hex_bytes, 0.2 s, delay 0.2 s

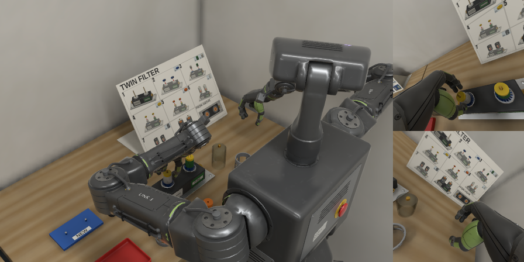R 199 909 1214, -1 100 0, -71 0 70, 42, tips 15 18 125, 23 76 125, 6 76 125, -10 40 66, -21 39 60. L -86 928 961, 0 100 1, 92 0 -40, 35, tips 15 -22 124, 24 -72 125, 6 -72 126, -10 -40 64, -21 -39 58. Base. Camera 1862, 0 62 78, 100 -1 0

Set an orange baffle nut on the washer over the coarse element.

9EE78A7FB8027F984C6148008008008008008008008008008008008008008008007EF7F9755800800800A0E80080080080080080080D7FF80080080180D800800800800800800
